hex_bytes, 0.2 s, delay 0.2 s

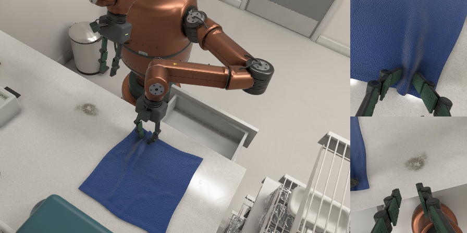R -145 779 765, -16 95 -27, -86 0 51, 35. L 6 943 583, -9 98 -16, -86 1 51, 51. Camera 1873, 10 80 59, 99 -13 0

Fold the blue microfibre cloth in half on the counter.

800800800800800800BFE8107F97B48008008009D9
